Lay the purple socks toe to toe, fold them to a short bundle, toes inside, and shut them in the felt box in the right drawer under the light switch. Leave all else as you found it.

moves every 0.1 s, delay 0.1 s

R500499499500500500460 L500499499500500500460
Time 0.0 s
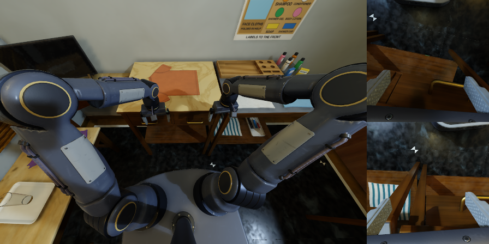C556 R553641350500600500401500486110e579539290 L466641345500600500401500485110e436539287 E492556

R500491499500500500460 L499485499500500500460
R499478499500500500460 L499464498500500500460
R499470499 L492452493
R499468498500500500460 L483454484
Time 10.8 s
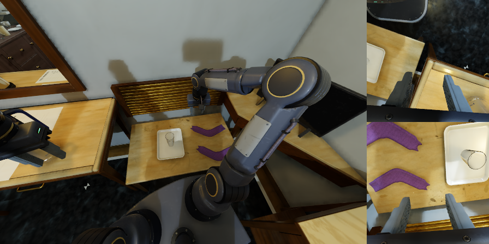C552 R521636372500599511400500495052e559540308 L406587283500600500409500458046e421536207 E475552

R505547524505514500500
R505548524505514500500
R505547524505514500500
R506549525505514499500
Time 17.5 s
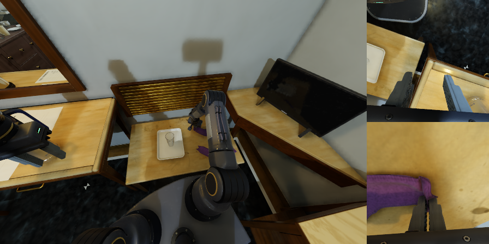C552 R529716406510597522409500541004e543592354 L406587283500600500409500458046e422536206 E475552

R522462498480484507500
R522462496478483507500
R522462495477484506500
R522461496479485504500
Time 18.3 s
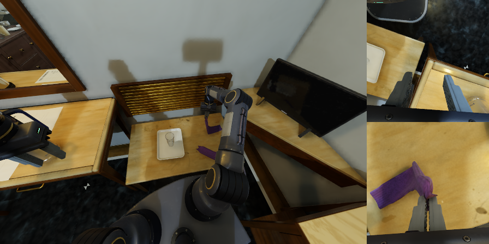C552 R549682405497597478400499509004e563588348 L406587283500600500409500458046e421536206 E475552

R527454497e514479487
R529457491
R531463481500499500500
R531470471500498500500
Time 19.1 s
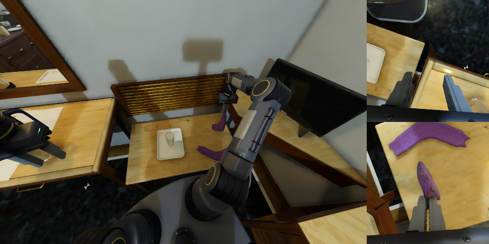C552 R574654388498598478400499506004e577564327 L406587283500600500409500458046e421536206 E475552

R532489457
R532492457500498500500e510480467
R532497458500497500500
R533500457500497500500
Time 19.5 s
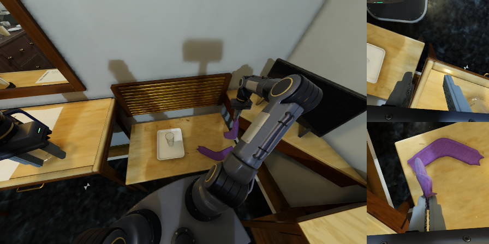C552 R588650370499597478400499502004e581554313 L406587283500600500409500458046e421536207 E475552

R532502457500498500500
R532503458500498499500
R532504458499497500500
R530504460499497500500
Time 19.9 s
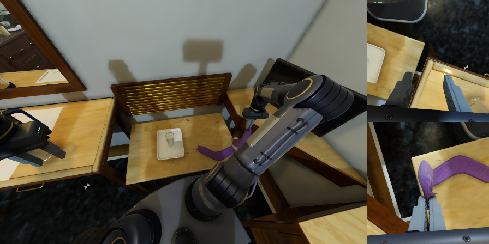C552 R602652352500597478400500498004e582549304 L406587283500600500409500458046e421536207 E475552

R519502474
hold
hold
hold
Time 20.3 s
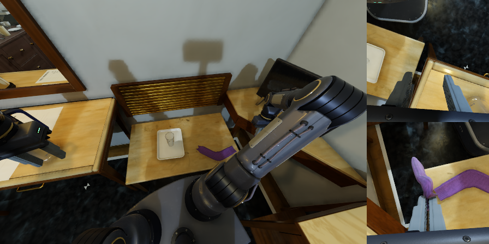C552 R609653344500597477400500496004e582547301 L406587283500600500409500458046e421536207 E475552

hold
hold
hold
hold
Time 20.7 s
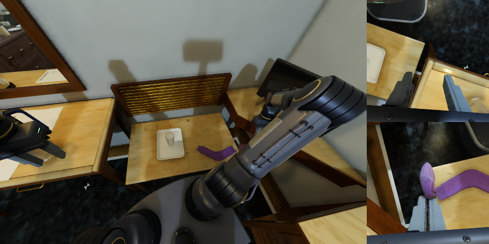C552 R609653344501597477400500497004e582547301 L406587283500600500409500458046e421536207 E475552

hold
hold
hold
hold
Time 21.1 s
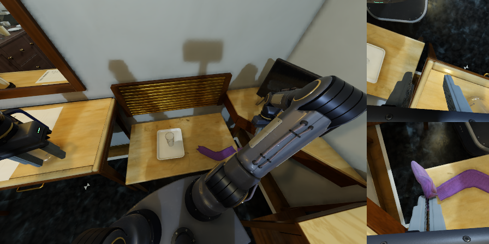C552 R609653344501597477400500497004e582547301 L406587283500600500409500458046e421536207 E475552

hold
hold
hold
hold
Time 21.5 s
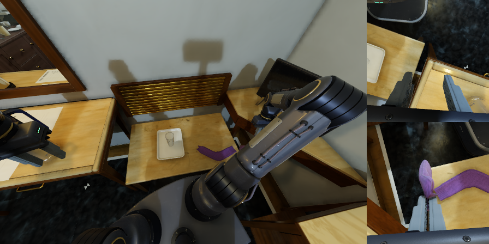C552 R609653344501597477400500497004e582547301 L406587283500600500409500458046e421536207 E475552

hold
hold
hold
hold
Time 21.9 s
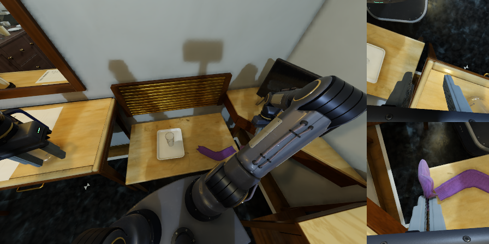C552 R609653344501597477400500497004e582547301 L406587283500600500409500458046e421536207 E475552

hold
hold
hold
hold
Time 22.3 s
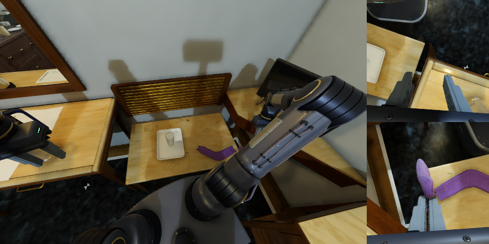C552 R609653344501597477400500497004e582547301 L406587283500600500409500458046e421536207 E475552

hold
hold
hold
hold
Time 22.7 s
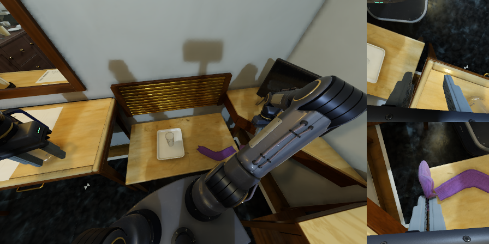C552 R609653344501597477400500497004e582547301 L406587283500600500409500458046e421536207 E475552

hold
hold
hold
hold
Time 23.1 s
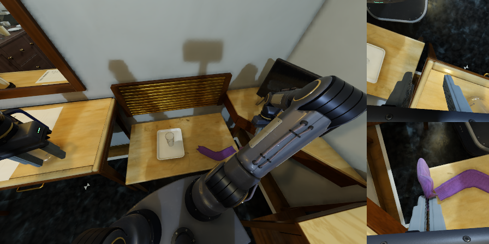C552 R609653344501597477400500497004e582547301 L406587283500600500409500458046e421536207 E475552

hold
hold
hold
hold
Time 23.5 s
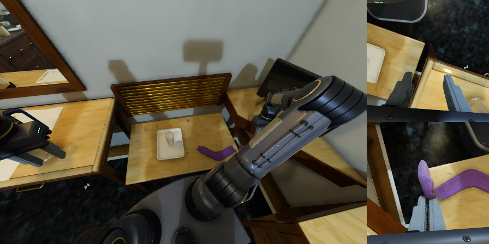C552 R609653344501597477400500497004e582547301 L406587283500600500409500458046e421536207 E475552

hold
hold
hold
hold
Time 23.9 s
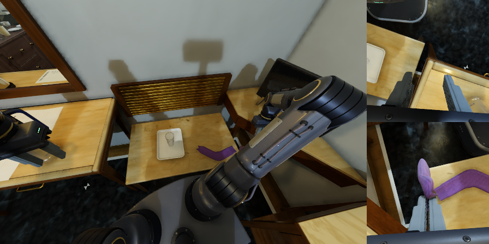C552 R609653344501597477400500497004e582547301 L406587283500600500409500458046e421536207 E475552

hold
hold
hold
hold
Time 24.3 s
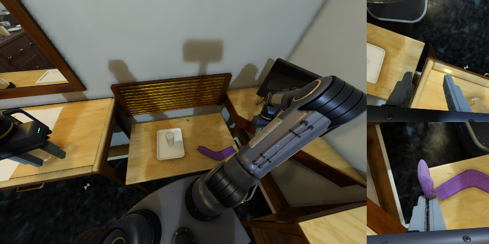C552 R609653344501597477400500497004e582547301 L406587283500600500409500458046e421536207 E475552

hold
hold
hold
hold
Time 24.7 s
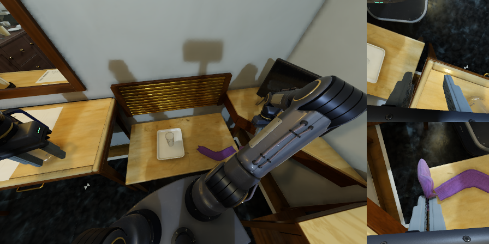C552 R609653344501597477400500497004e582547301 L406587283500600500409500458046e421536207 E475552

hold
hold
hold
hold
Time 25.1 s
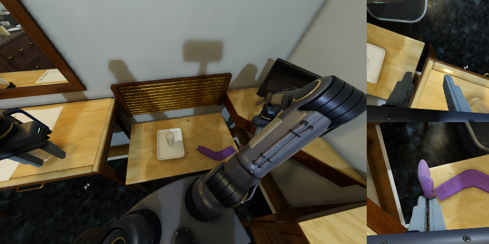C552 R609653344501597477400500497004e582547301 L406587283500600500409500458046e421536207 E475552

hold
hold
hold
hold
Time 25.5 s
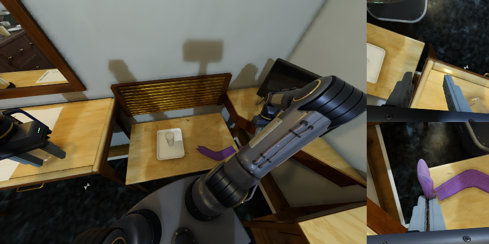C552 R609653344501597477400500497004e582547301 L406587283500600500409500458046e421536207 E475552

hold
hold
hold
hold
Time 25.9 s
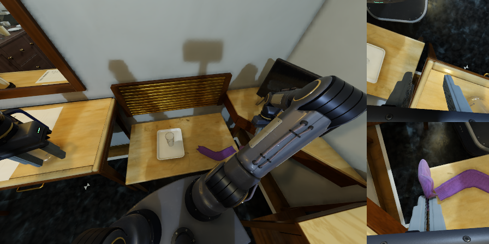C552 R609653344501597477400500497004e582547301 L406587283500600500409500458046e421536207 E475552

hold
hold
hold
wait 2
R498502500
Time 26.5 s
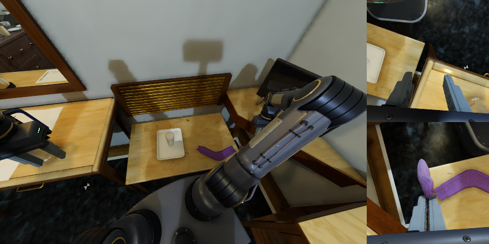C552 R609653344501597477400500497004e582547301 L406587283500600500409500458046e421536207 E475552

R487513504
R475524509
R469530509501500500500
R468531507e506512515
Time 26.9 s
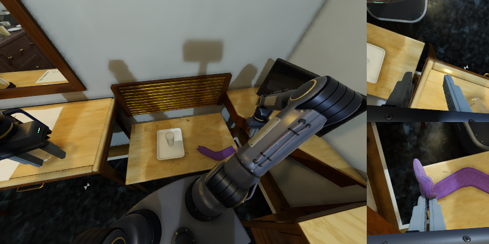C552 R600662347501597477400500497004e583550306 L406587283500600500409500458046e421536207 E475552

R467531505e506514517
R467531505e503515520
R466532505e501516522
R467531505
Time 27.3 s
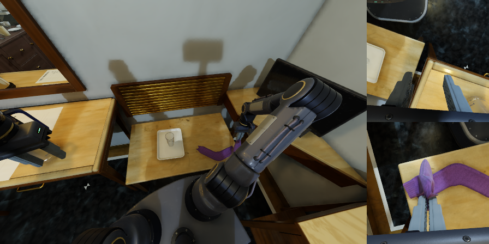C552 R586676349501597477400500497004e584557314 L406587283500600500409500458046e421536207 E475552

R468531504
R467532504
R467530504502502500500
R466530504504504500500
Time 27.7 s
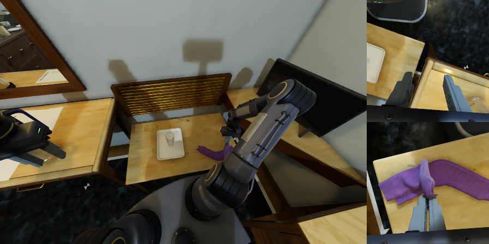C552 R574688351500597478400500497004e583563322 L406587283500600500409500458046e421536207 E475552

R466529504508508499500
R467528504512512499500
R467527504514514499500
R468526503514514498500
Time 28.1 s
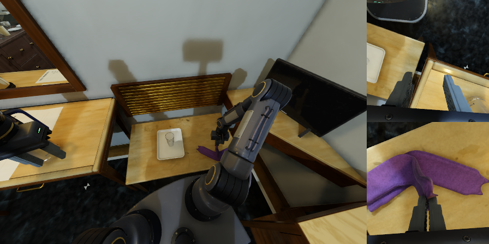C552 R558702353500600493401501514004e572570336 L406587283500600500409500458046e421536207 E475552

R471522502512513498500
R476518502510511498500
R480517502509511498500
R482517503510512497500e401528510
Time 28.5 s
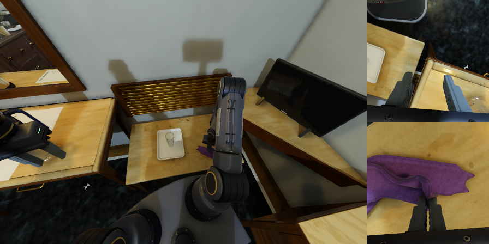C552 R547712354503600508405500531004e538575348 L406587283500600500409500458046e421536206 E475552

R483517504511512495500e405535501
R483517505512512494500e417537492
R488513504510510496500e442530490
R495506501
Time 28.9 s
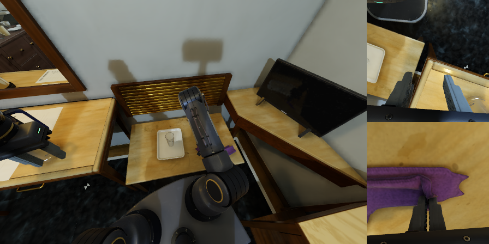C552 R540719356512597522412500547004e504590346 L406587283500600500409500458046e422536206 E475552

hold
R500500499500500500500
hold
hold
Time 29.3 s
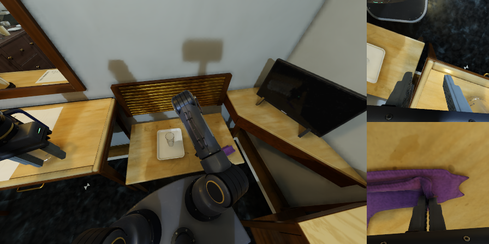C552 R540719356512596523412500547004e502591345 L406587283500600500409500458046e421536206 E475552

R500500499500500500532
hold
hold
hold
hold
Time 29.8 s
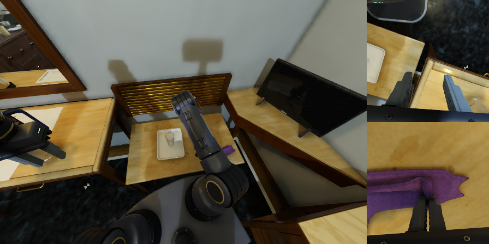C552 R540719356512596523412500547012e502591345 L406587283500600500409500458046e421536206 E475552

hold
hold
hold
R496499502
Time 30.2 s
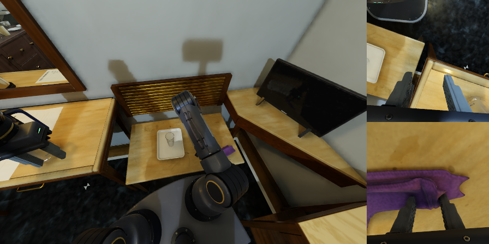C552 R540719356512597523412500547036e502591345 L406587283500600500409500458046e421536206 E475552

R488500506
R482500510
R477500512
R478496512
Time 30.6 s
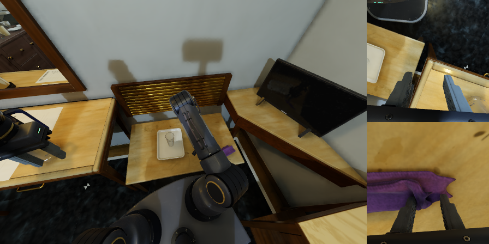C552 R533719359512596523412500547036e500589344 L406587283500600500409500458046e421536206 E475552

R481490510
R492487502496500502500
R506488491490501505500
R518490484486501507500
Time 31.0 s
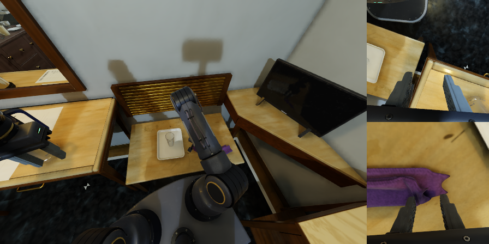C552 R530715360510598516412501548036e509581345 L406587283500600500409500458046e422536206 E475552

R523492481484500509500
R519494485488499507500
R510496493494500504500
hold
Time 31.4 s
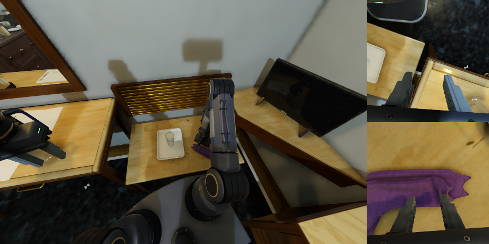C552 R536713355500600500412500547036e540576348 L406587283500600500409500458046e421536206 E475552

hold
hold
R501499500
R501500500500500500497
R499505501497500502507
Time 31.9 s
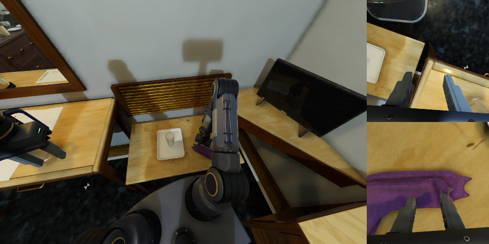C552 R536712355500600499412500548036e542576348 L406587283500600500409500458046e421536206 E475552

R497508503494501504500
R497509504493501505500e540519502
R497508504493501504500
R498505503495501503500
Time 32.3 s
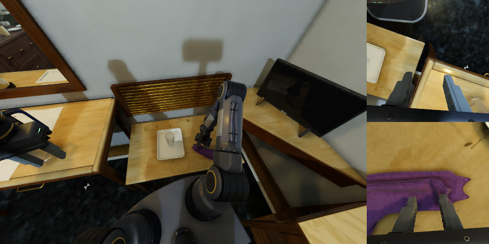C552 R535716356495599491413500549033e556583349 L406587283500600500409500458046e421536206 E475552

R499501501
hold
hold
hold
